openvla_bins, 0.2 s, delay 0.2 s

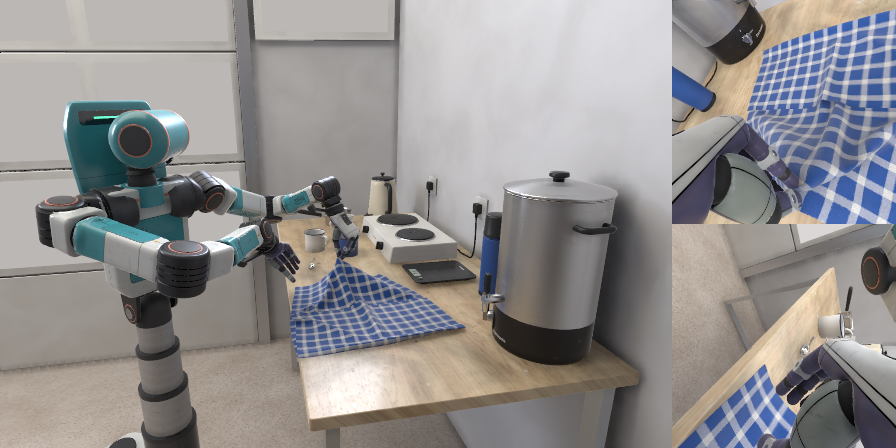R -140 159 1319, 58 76 28, -21 -19 96, 40, tips 15 20 122, 21 75 123, 4 75 123, -12 76 119, -28 78 107. L 19 101 1387, -16 91 37, -85 -32 42, 0, tips 15 -40 123, 21 -53 121, 2 -48 123, -13 -48 119, -28 -50 106. Camera 1478, -2 -96 -28

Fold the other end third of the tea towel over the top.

136 128 137 132 149 139 109 128 128 128 128 128 128 128 128 128 128 128 128 128 128 128 131 129 117 128 128 128 0 128 128 128 128 128 128 128 128 128 128 128 128 128 128 128
